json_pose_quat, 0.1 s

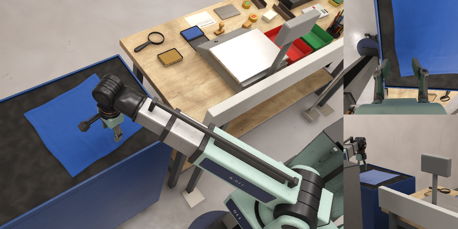R 368 -510 183, 0 0 -100, 14 -99 0, 56. Base. Camera 580 -17 1117, -38 -40 -83, -83 54 12
{"arm": {"position": [0.368, -0.510, 0.183], "rotation": [0.001, -0.997, -0.072, 0.002], "gripper": 0.056}, "base": [0.000, 0.000, 0.000]}

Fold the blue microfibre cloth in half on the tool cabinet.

{"arm": {"position": [0.381, -0.519, 0.154], "rotation": [0.001, -0.996, -0.084, 0.000]}}
